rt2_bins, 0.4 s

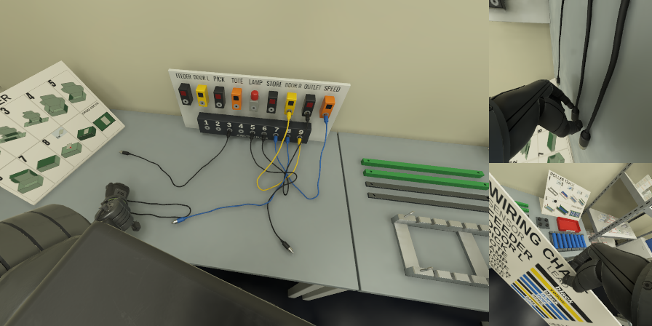R 287 -727 1273, -16 11 -98, 83 -52 -19, 0, tips 12 34 104, 17 43 105, 3 43 104, -11 41 103, -23 41 91. L 249 567 862, -16 73 -67, -97 -24 -3, 14, tips 13 -20 104, 13 -58 105, 5 -37 62, -8 -34 55, -18 -33 50. Base. Head 23 54. Camera 118 26 1532, 53 23 -81, 39 -92 0

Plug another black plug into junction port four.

0 128 128 128 128 128 128 255 128 128 128 128 128 128 128 128 128 128 128 128 128 128 128 128 128 128 127 129 128 213 128 127 129 128 128 128 128 128 128 128 128 128 128 128 128 128 128 128 128 128
